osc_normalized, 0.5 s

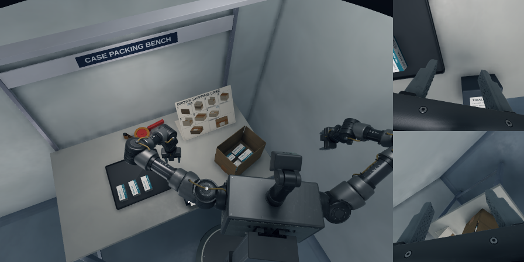R 525 -371 372, 38 0 -93, -93 0 -38, 80. L 410 470 177, -4 -4 -100, 13 -99 4, 64. Base. Camera -330 277 1649, 55 4 -83, 10 -100 2

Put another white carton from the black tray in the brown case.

[0.000, 0.000, 0.000, 0.000, 0.000, 0.000, -0.45, -0.233, 0.674, -0.123, 0.043, -0.031, 0.352, -0.17, 0.000, 0.000, 0.000]
